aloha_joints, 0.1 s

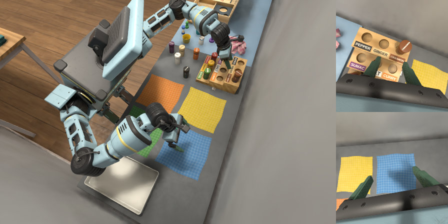R joints 136 32 -80 94 80 -86 47, 618 -122 223, 48 13 -87, 26 -97 0, 110. L joints -20 125 57 87 92 -68 42, 643 426 181, 47 11 -88, 22 -97 0, 60. Torso joints 326. Base. Camera 692 -337 927, -25 37 -89, 87 49 -4
[-0.354, 2.182, 0.989, 1.512, 1.598, -1.181, 0.735, 0.54, 2.369, 0.557, -1.395, 1.640, 1.404, -1.498, 0.827, 1.00, 0.326, 0.000, 0.000, 0.000]

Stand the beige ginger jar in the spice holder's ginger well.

[-0.279, 2.064, 0.962, 1.662, 1.568, -1.223, 0.741, 0.54, 2.370, 0.557, -1.395, 1.641, 1.403, -1.499, 0.828, 1.00, 0.326, 0.000, 0.000, 0.000]
